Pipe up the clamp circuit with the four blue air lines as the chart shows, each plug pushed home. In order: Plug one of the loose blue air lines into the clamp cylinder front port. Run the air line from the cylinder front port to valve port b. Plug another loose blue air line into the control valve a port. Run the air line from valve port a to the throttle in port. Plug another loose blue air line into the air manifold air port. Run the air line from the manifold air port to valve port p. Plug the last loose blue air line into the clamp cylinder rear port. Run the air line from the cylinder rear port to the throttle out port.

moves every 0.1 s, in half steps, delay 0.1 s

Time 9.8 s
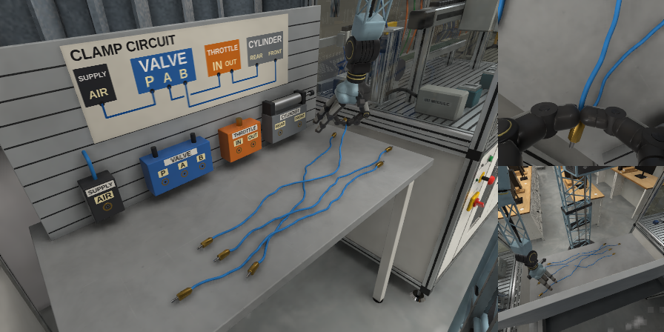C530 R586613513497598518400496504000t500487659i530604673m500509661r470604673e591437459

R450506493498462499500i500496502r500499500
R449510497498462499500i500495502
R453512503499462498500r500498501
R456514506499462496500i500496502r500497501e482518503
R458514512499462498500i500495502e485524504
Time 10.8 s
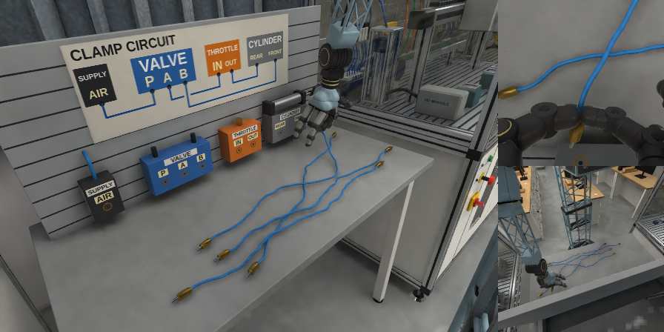C530 R563618515491599511421500439000t500487659i530594676m500509661r470596676e586446460

R494502502500494500500e504506499
Rt500509494m500486491
Rt500506496m500490494r500498501
Rt500505497m500491495
Rr500499500
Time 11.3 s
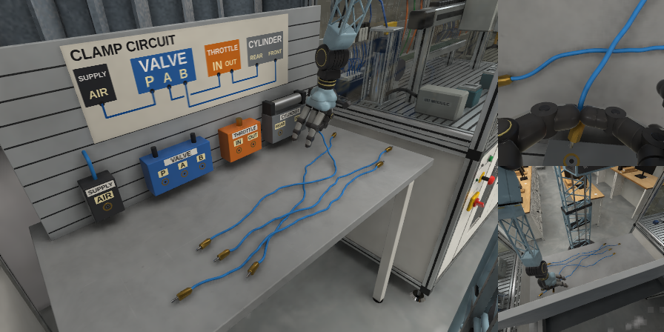C530 R560619516490599510427500432000t500487659i530594676m500509661r470595676e587448460

hold
hold
Rr500501500
Rt500506496
hold
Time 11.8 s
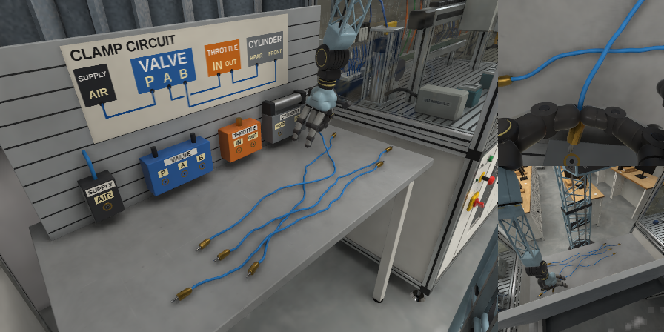C530 R560619516490599510427500432000t500487659i530594676m500509661r470594676e587448460

R497500503m500490494
R488506510
R477510515
R473512516t500507496m500489494
R477508515
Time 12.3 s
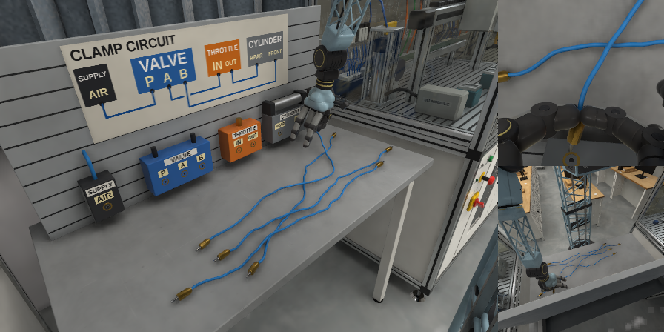C530 R558620518490599510427500432000t500487659i530594676m500509661r470595676e586450460

R486506508m500489493
Rt500507495m500488493
hold
hold
R499496502t500508495
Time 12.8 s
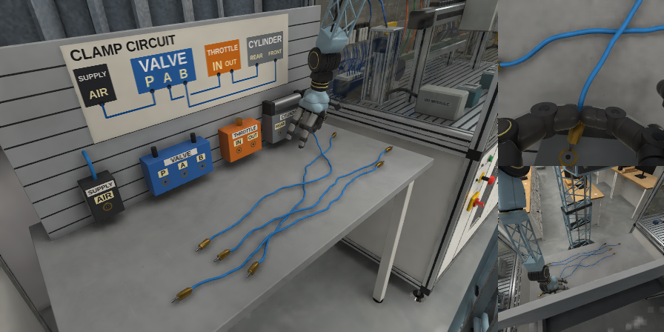C530 R555622520490599510427500432000t500487659i530594676m500509661r470595676e583453460

R498494507m500487492
R494494510
R494498510
R492502508
R494504508m500486492
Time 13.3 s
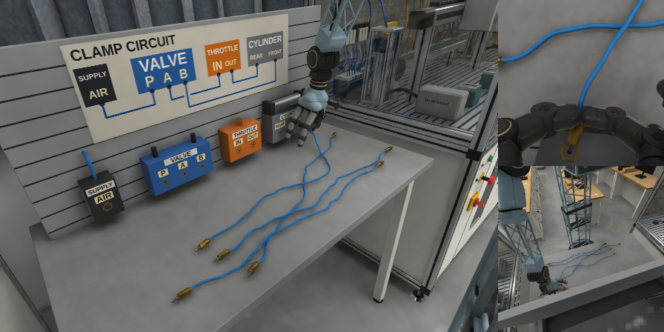C530 R554621521490599510427500432000t500487659i530594676m500509661r470595676e583453460

R493502506t500509494m500486491
R497500505
R500494506502498499500m500485491
R504490507502498501500
R505486509503498503500
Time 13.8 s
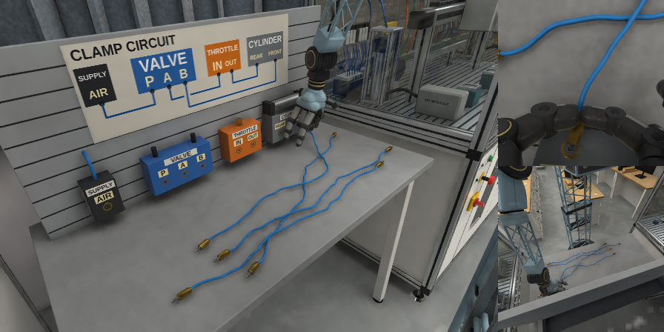C530 R553621523490599511427500431000t500487659i530594676m500508661r470595676e582454460

R505486509503498503500t500510494m500484490
R494490516505496503500
R482492524505494505500
R476494525
R478494525
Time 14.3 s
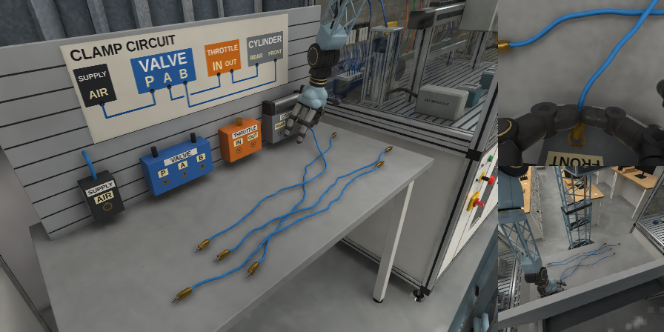C530 R553619526488598513429500429000t500487659i530594676m500509661r470595676e585453460

R481496520
R483496519
R493498506
R500500494
R502500491
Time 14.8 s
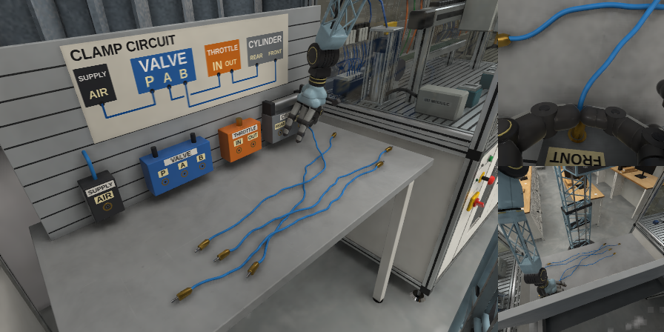C530 R553619527487598513430500429000t500487659i530594676m500508661r470595676e586454460

R502500491
Rt500510493
hold
R501500498i500501500
R503500497t500505495i500508496m500491493r500508496
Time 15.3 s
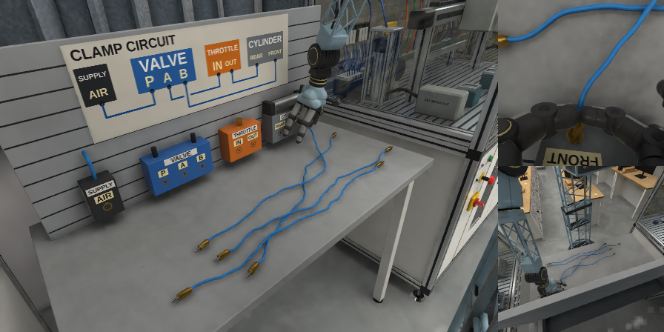C530 R552619526486598514430500429000t500487659i530594676m500508661r470595676e586453460

R503500495t500495498i500517491m500505497r500517491
Rt500488499i500522487m500514499r500527483
R504498493t500487500i500520487m500516500r500523484
R506484490i500515488m500512501r500513490
R506470484500498500500t500496500r500505495
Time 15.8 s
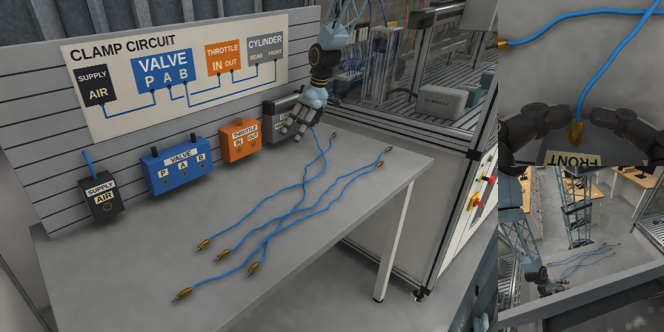C530 R553619525486598514430500429021t500477658i530619662m500521660r470622660e587453460

R497452468500490500500m500501500
R486448444500480500500r500502498
R465456420498472499500r500503497
R447476405496468499500r500503497
R435490402496466499500r500505496
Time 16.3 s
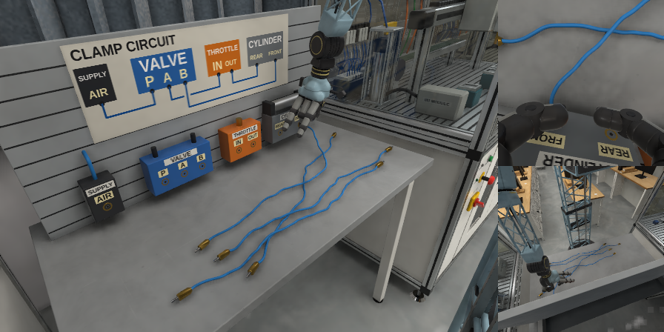C530 R549608512485598512441501419026t500474658i530624657m500523660r470621660e587438460

R434494404496464499500
R435496406496464499500
R433500407496464499500r500503497
R430504405496466501500
R430506403496466499500
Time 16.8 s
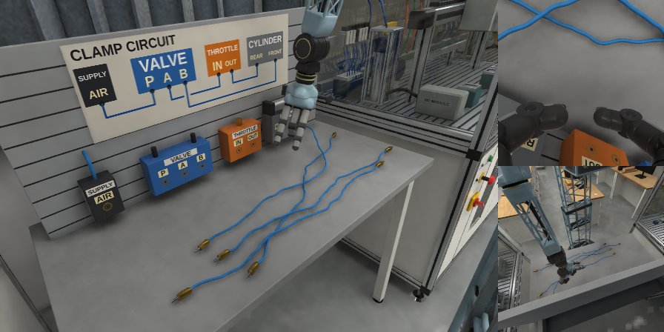C530 R533607487483598504469499405026t500474658i530624657m500523660r470624658e573429461

R434504404498464499500
R432502403498464499500
R432500398496466499500
R431500395496466499500
R432500398496466499500
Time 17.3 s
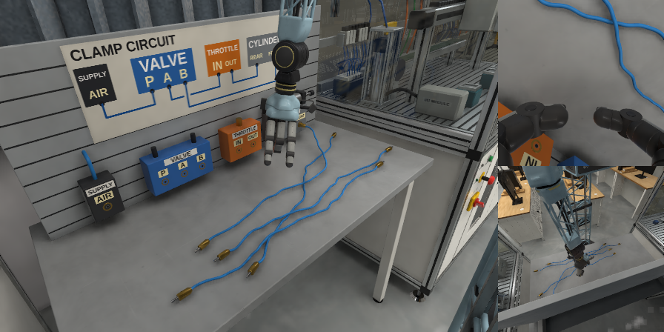C530 R515608462484599497499496400026t500474658i530624657m500523660r470622659e548426460

R432500403498464499500
R434500404498464499500e390498464
R435500402498466499500e393500459
R433500402496466499500e394500453
R430500405496464499500e392500447
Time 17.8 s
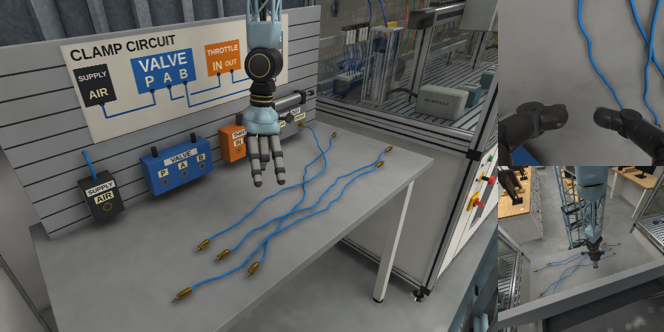C530 R500608439486599491527495404026t500474658i530624657m500523660r470622659e518425451

R428500404498464499500e394502440
R429500401498466499500e399502437
R431506401498466499500e405508435
R434514404498466499500e411520433
R437530407496466501500e418532436
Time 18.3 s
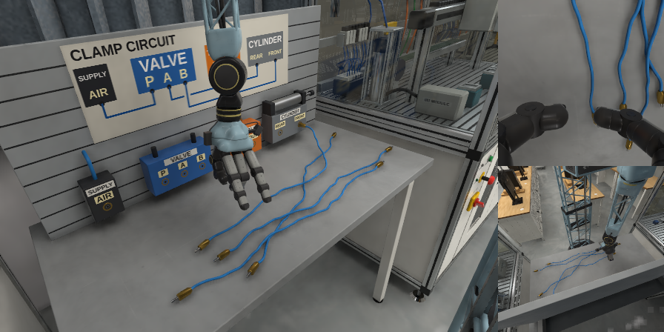C530 R482608415491598485555492417026t500474658i530624657m500523660r470622659e491425435

R441542415496466501500e427544439
R457544433498468499500e451550458
R471538456499474498500
R488520480500486500500
R494506493
